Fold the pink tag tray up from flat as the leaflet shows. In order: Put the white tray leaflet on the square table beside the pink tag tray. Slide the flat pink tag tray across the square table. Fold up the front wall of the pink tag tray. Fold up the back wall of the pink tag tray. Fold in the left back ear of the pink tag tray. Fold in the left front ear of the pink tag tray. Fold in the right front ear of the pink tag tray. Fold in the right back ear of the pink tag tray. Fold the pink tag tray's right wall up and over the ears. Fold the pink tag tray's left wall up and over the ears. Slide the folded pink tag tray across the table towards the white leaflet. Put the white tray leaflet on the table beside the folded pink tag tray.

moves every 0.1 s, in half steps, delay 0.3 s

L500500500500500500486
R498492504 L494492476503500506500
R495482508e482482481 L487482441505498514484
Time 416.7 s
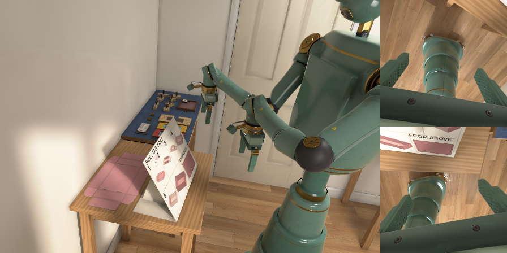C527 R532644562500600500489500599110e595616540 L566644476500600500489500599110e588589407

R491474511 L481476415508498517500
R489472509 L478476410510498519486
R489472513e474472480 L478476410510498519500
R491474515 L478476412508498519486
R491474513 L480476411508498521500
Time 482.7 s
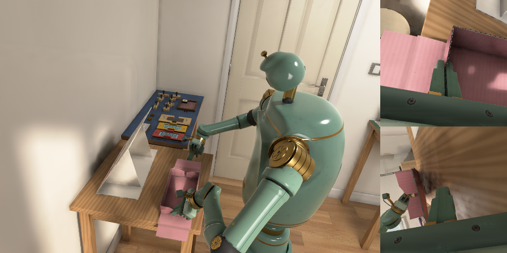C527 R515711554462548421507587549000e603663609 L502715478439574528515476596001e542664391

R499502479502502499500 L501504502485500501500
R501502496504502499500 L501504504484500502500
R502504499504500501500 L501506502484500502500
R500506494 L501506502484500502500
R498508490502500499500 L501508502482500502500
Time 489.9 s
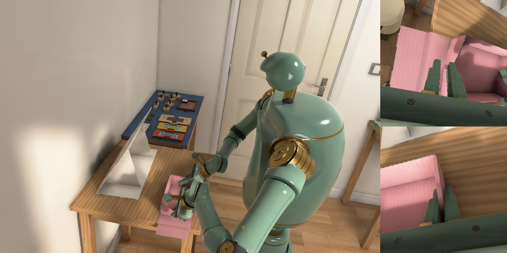C527 R508718531425565511515500599006e580675589 L503707467467583546514456589012e546650375

L490506455531506487500
R500506500 L491506457529504487492
R500504500494500502500 L488504455528504488500
R500502500488500502500 L488506455529504487500e528516494
R501498502482500502500 L492502471535504490500e530534502
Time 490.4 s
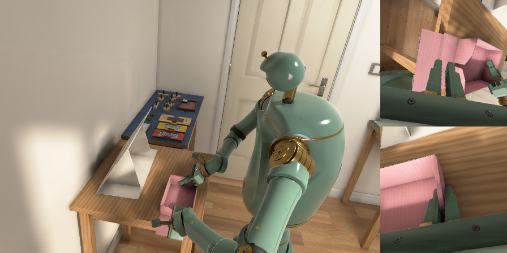C527 R508718531425565511515500599006e580675589 L500709455480570569512432572000e552640365

R501494504478500504500 L499498492538502493500
R503492503476500504500 L500498506526500497500
R503492503475500503500 L502500512513500500500
R501494504482500502500 L506504534
L510506562
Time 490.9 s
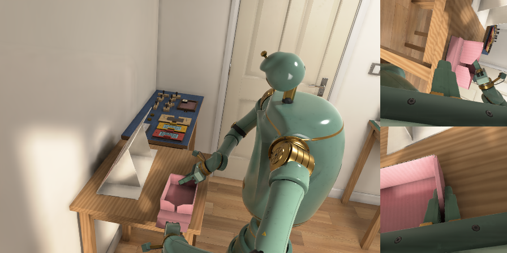C527 R508717531423564501515517597006e583672594 L498710449486550586506414551000e558647366

R500500500 L513506583
L514504584
R502502499504500499500 L509502561
R501502497512500498500 L505500530498500501500
R501504497516500498500 L501502508
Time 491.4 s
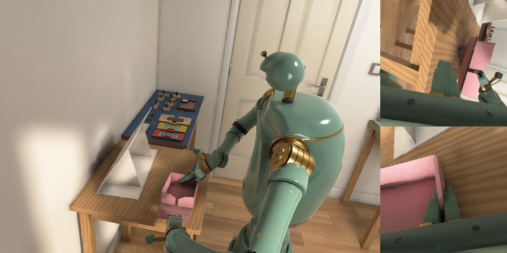C527 R508716532422563496515524596006e584670597 L501711465487548587507413549000e554652371

R499504498516500498500 L501504502498500501500
R499506498516500498500e488508483 L501506504496500501500
R499506498518500498500 L503506508
R501506497518500498500 L502506512497500499500
R502506499516502496500 L504506516
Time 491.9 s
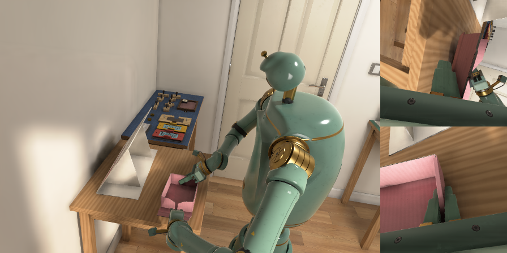C527 R508717531423564503515513598006e582673593 L501712469486550586507414551000e552653373

R502506499512502498500 L503504520498500501500
R502508499511500500500 L504500522
R500508500508500499500 L504496518
hold
L501498502
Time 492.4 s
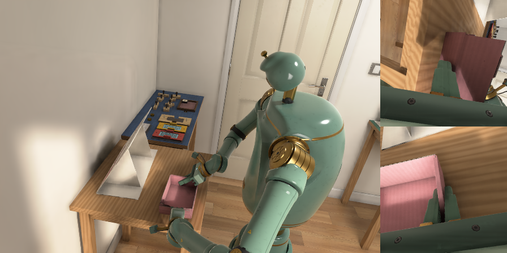C527 R508718531425565511515500599006e581675589 L502714473486551585507415552000e549654375

hold
L500500500500500500514
L496494499502500499508
L492486501502502499514
L492480503
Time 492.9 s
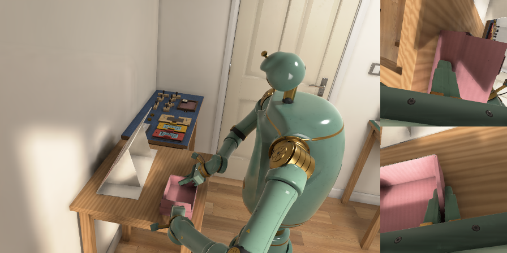C527 R508718531425565512515499599006e581675589 L502713474486551585507415552012e549654375

L496480506500502500535
L500484513490500502500e468468499
L504486524477500502500e437442508
L505488530470500505500
L505492530465502504500
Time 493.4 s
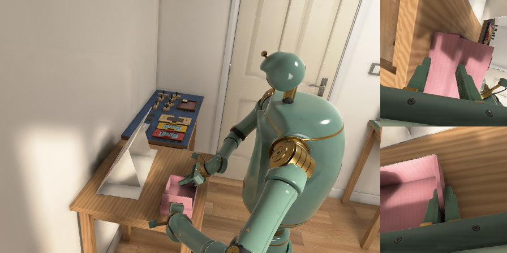C527 R508718531425565512515499599006e581675589 L501710475487553584508416554043e545650375

L504500524462500505500
L502506516460500506504
L499510509460500506500
L498512507460500506500
L499512504460498506495
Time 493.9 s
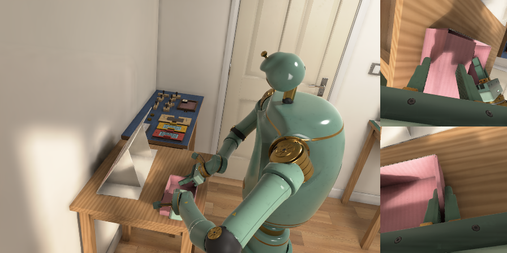C527 R508718531425565513515498599006e581675588 L503708481484576563512438577043e533644381

L501514502462498505492
L499516498464498511500
L499516498466496519494
L497516497471496525500e483512547
L495518493473496531491
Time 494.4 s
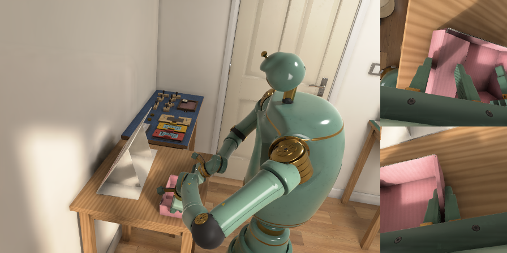C527 R508718531425565513515498599006e581675588 L502712482478591534514469594039e525645394

L492516490476496534500
R502508499 L493514492483496536493
L493508492488498538494
L493504492493498539500
L493502492499498539500e517528507
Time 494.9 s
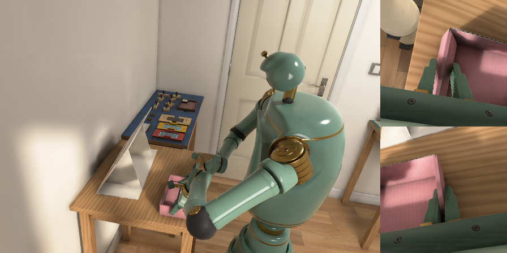C527 R508718531425565513515498599006e581675588 L501716481451586513515494599018e523650403

L492502495504500539488e517526505
L492502495502500529500
L494500494
L496498501
L496494501
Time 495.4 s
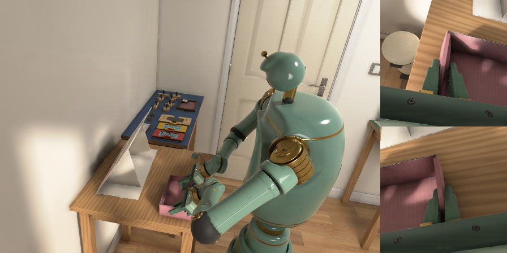C527 R508718531425565513516498599006e580675588 L500715479425565513516499599007e528658405

hold
L498496501
hold
hold
L497500499
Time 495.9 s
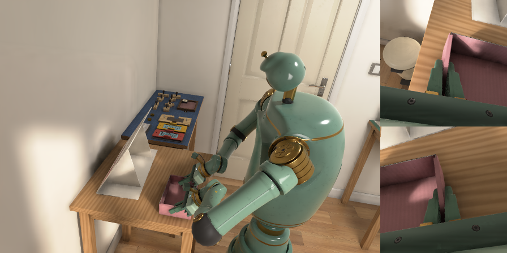C527 R508718531425565513516499599006e581675588 L499714480424564512516500599006e528658405

L497508499
L497516499
L498518501
L498522501
L497524499
L499520498
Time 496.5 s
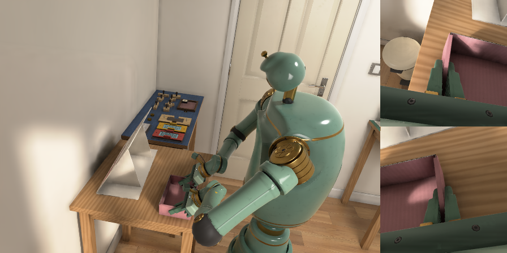C527 R508718531425565513516498599006e580676588 L499715480424564512516500599007e528658405

L500516500
hold
hold
R502506499501498502520 L500510500499498498517
R502500499500498500524 L502506499499498496500
R502478499497500491500 L510506498499498485500e493490498
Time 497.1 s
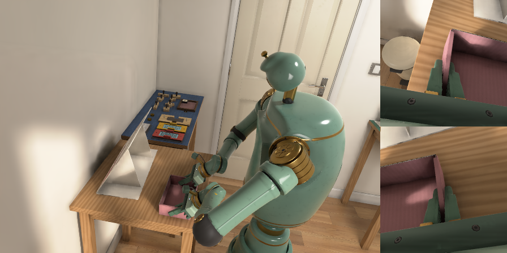C527 R508718531425565513516498599006e581676588 L499717480424564512516500599007e528659405

R504452501493502481505e487490505 L520500497498500477500e490482495
R508430499490502474500e483490500 L526494495496502472500
R511420500490500472505e481494494 L528492494495502468500
R493410517493498481500e477486506 L526490497495500468500
R474406539498496494504e473472525 L525490497495500470491
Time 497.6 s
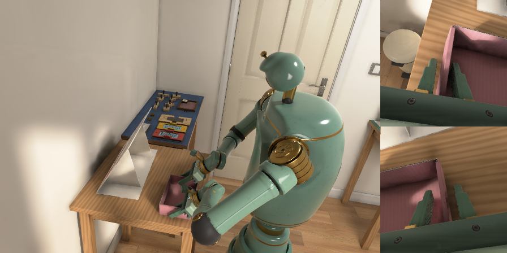C527 R508711531432572511516500599035e579674588 L502718479433573511516500599024e527656404

R463406552499496503500e472460536 L516494498
R461406552499494504505 L506498500497500492485
R463406550499494504500 L502500499499500498500
R462408548497498503500
R459418538491510505500
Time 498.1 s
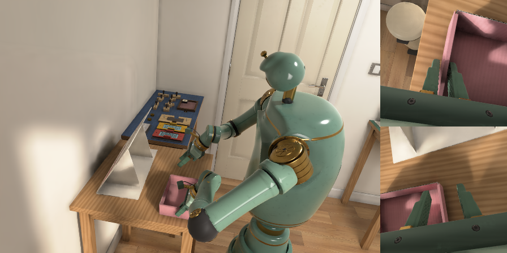C527 R504688539439579506513503599049e572667595 L507716478450586509516500599006e524652404

R453430530484526508500
R449444516476542509500
R444452510470552511504
R441456508468554512500
R442456510468556512500
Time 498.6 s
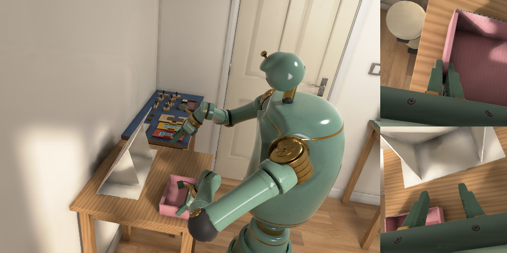C527 R493666549435576506523512596049e563659597 L507716478451587509516500599006e524652404

R446460509469558509500
R449468506473558508503
R453476506477560506500
R456482507480560503505
R458486507479562501500
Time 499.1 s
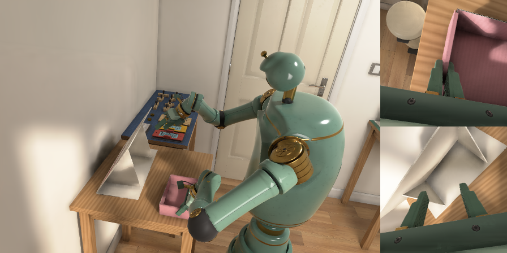C527 R477655551435574518564540566056e551657584 L507716478451587509516500599006e524652404

R458486507479562501504e460488406
R459486504482562502500e465488391
R462494505484558502500e470480400
R465524515489536500500e486486456
R466554529496514501490e501500508
